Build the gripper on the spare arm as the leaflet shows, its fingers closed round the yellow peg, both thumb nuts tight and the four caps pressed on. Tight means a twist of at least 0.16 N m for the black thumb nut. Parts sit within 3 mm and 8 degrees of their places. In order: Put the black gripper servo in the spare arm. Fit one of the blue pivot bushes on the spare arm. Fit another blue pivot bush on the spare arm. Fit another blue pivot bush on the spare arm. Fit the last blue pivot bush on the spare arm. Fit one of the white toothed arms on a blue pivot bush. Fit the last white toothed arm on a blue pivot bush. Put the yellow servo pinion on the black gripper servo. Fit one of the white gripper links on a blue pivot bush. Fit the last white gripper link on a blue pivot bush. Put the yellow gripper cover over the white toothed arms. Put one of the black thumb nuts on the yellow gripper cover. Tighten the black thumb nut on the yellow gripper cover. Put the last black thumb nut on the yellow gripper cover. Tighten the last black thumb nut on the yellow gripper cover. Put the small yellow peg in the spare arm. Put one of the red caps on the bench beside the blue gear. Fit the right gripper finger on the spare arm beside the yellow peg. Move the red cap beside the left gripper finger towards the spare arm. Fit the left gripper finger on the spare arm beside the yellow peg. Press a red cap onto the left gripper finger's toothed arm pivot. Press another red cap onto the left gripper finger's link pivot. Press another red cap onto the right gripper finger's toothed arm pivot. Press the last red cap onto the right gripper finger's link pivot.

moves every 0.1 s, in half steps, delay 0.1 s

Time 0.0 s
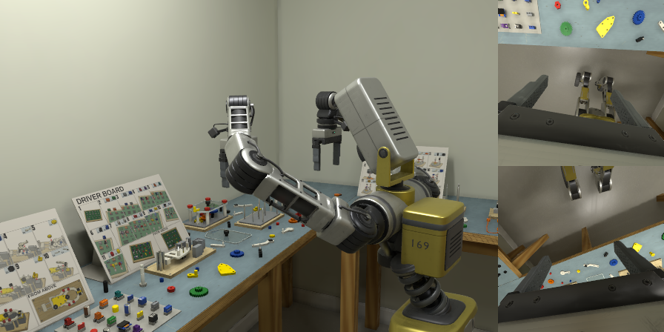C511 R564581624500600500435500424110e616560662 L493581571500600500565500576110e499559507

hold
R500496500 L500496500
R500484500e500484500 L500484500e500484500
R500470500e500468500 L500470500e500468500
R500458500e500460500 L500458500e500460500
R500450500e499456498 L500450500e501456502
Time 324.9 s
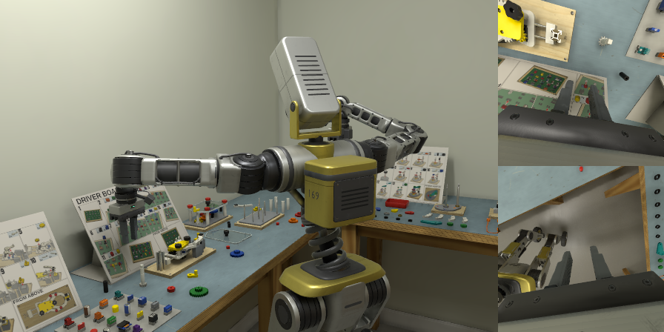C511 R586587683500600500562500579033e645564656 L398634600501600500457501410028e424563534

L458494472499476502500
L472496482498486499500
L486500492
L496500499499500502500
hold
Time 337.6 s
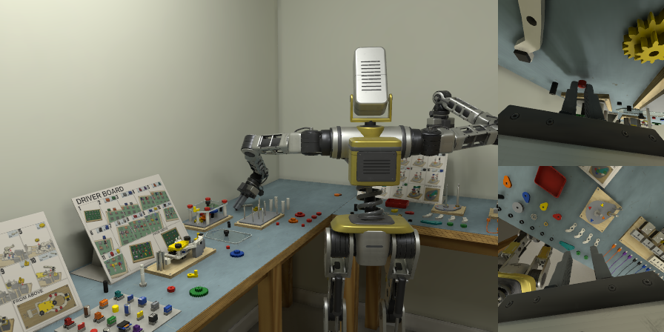C511 R711587754500600500596500529033e743564698 L481661780442574466551500414013e503579741

L499506502
L500506500
L501506498
hold
hold
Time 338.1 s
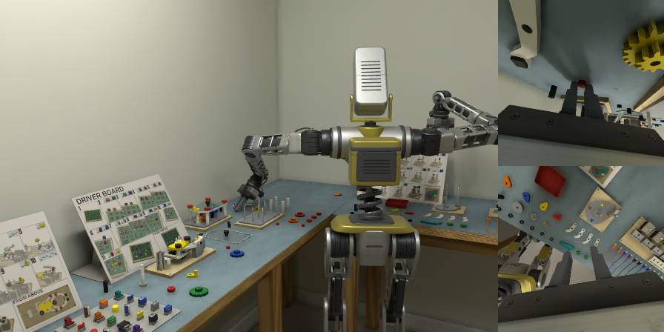C511 R711587754500600500596500529033e743564698 L481662780442574466551500414013e503580741

L500500500500500500516
hold
hold
hold
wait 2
L502480501
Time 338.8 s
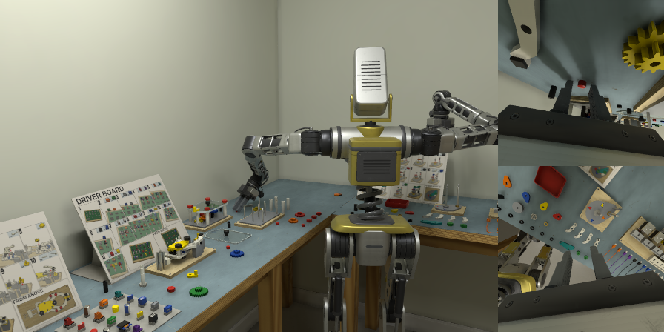C511 R711587754500600500596500529033e743564698 L481662780442574466551500414029e503580741

L502460501500502500500
L500448506501520496500
L499446510503542490500
L500456515504556487500
L505468520504564487500
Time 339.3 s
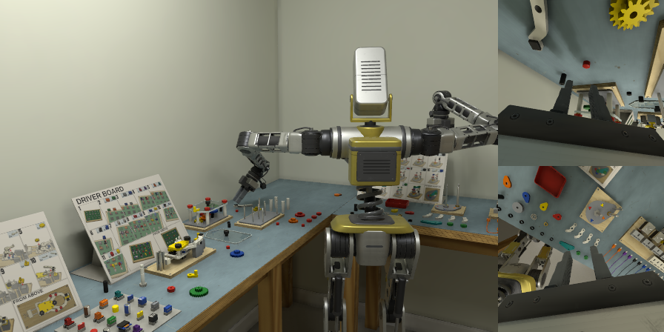C511 R711587754500600500596500529033e743564698 L481650782440578484525499403029e495573730

L508476523502568486500
L510478524500570485500
L510482524498570485500
L512486524496568486500
L516490525494568486500
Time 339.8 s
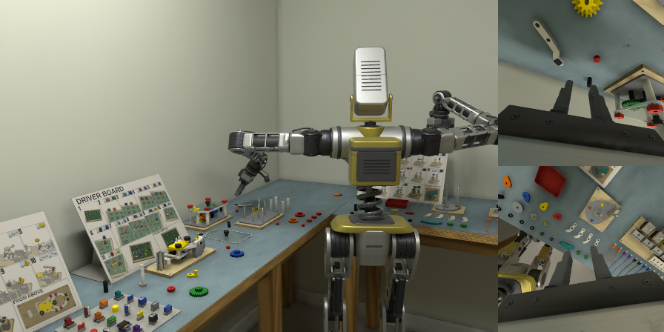C511 R711587754500600500596500529033e743564698 L484644790456587522454500411029e488571714

L518494526491570487500
L518496526491570489500
L520498524488570490500
L521498522488570492500
L519500520486570492500
